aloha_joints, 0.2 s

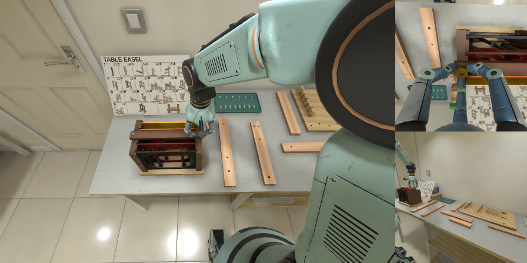R joints -30 16 111 -3 48 -33, 376 222 229, -1 1 -100, 43 90 0, 23, tips 0 -19 147, 18 11 148, -17 10 147. Torso joints 302. Base. Camera 40 213 742, 54 3 -84, 5 -100 0
[-0.523, 0.282, 1.939, -0.048, 0.836, -0.574, 0.16, 0.000, -0.019, 0.147, 0.018, 0.011, 0.148, -0.017, 0.010, 0.147, 0.302, 0.000, 0.000, 0.000]

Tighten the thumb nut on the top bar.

[-0.524, 0.283, 1.939, -0.049, 0.836, -0.574, 0.05, 0.000, -0.012, 0.145, 0.009, 0.005, 0.144, -0.011, 0.007, 0.144, 0.302, 0.000, 0.000, 0.000]
